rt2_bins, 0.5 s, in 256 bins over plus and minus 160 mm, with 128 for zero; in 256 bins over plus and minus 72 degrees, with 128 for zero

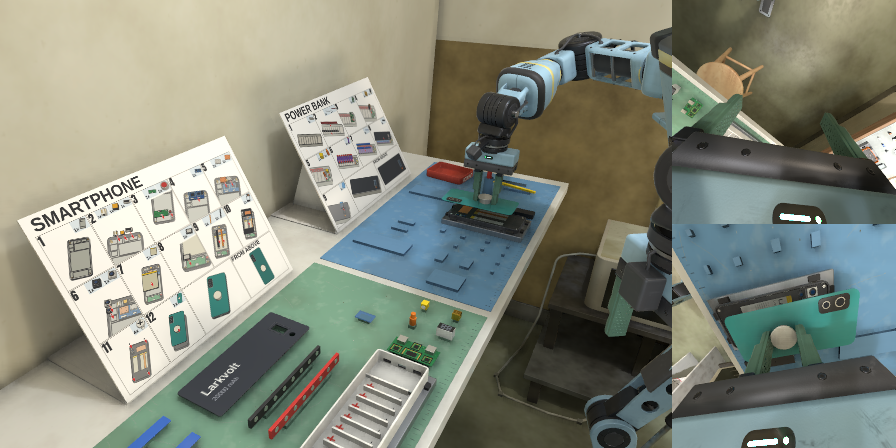R 383 -339 887, 0 0 -100, 94 -35 0, 32. L 290 389 1041, 0 0 -100, -25 97 0, 110. Base. Camera 530 855 1418, 15 -87 -46, -98 -17 0

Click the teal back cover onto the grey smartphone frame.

0 115 143 115 128 128 128 198 128 128 128 128 128 128 0 128 128 128
